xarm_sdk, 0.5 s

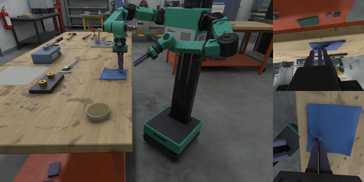R 532 -127 909, 2 2 -100, 66 -75 0, 2. L 470 -65 938, 54 -58 -61, 73 69 0, 24. Camera 1148 578 1280, -64 -59 -49, -69 73 1
right.set_servo_cartesian([532.0, -127.3, 908.8, -179.9, -1.8, 41.3])
right.set_gripper_position(20)
left.set_servo_cartesian([470.3, -65.5, 937.6, -179.9, 52.4, 133.4])
left.set_gripper_position(253)

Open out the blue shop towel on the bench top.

right.set_servo_cartesian([572.1, -129.2, 929.5, -180.2, -0.3, 41.4])
right.set_gripper_position(6)
left.set_servo_cartesian([483.8, -99.0, 918.9, -179.6, 54.5, 132.1])
